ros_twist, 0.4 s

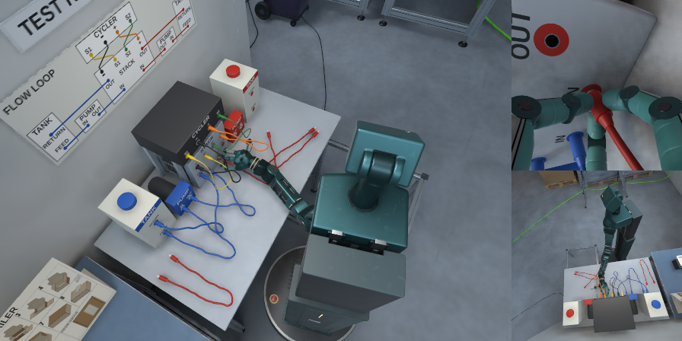R 367 528 862, 9 92 -39, -32 -35 -88, 11, tips 0 -12 148, 13 8 150, -11 7 150. Base. Camera -310 115 2055, 47 18 -86, 25 -97 -6

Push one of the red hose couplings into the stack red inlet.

twist: {linear: {x: 0.000, y: 0.019, z: -0.002}, angular: {x: 0.00, y: 0.00, z: 0.00}}
gripper: {position: 0.012}
thumb: {thumb_x: -0.003, thumb_y: 0.019, thumb_z: -0.014}
index: {index_x: 0.011, index_y: -0.010, index_z: 0.010}
middle: {middle_x: -0.002, middle_y: 0.002, middle_z: 0.004}
cmd_vel: {linear: {x: 0.000, y: 0.000}, angular: {z: 0.000}}
